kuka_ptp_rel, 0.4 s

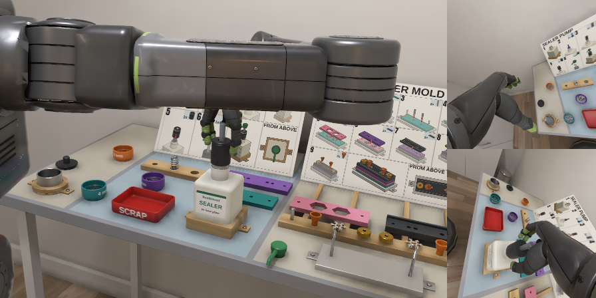R joints 76 98 -79 115 107 -52 -29, 356 -409 187, -1 0 -100, 78 63 -1, 58, tips 15 10 124, 24 83 125, 7 83 125, -10 40 66, -21 39 60. L joints 102 -8 -50 69 46 -115 57, 497 -81 471, -1 0 -100, -100 0 1, 96, tips 15 12 123, 21 -106 124, 4 -106 125, -13 -107 122, -28 -104 102. Torso joints 321. Camera -523 -413 516, 93 0 -36, 2 -100 5

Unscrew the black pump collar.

R: PTP_REL {A1 -3.70, A2 1.52, A3 2.90, A4 11.69, A5 -33.46, A6 -1.98, A7 56.23}
R: GRIP(58.3)
